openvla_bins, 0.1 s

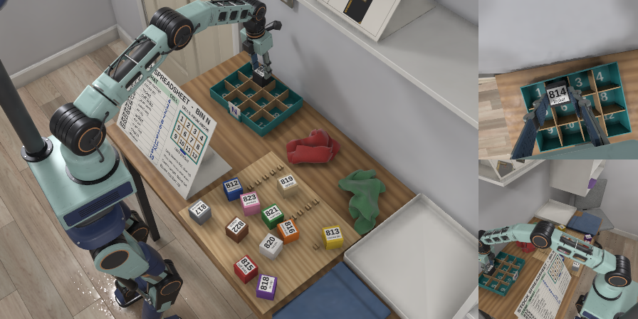R 78 -322 1924, 13 52 84, 68 57 -46, 48. Base. Camera 2251, -4 -60 -80

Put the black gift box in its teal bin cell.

128 129 130 128 128 128 83 128 128 128
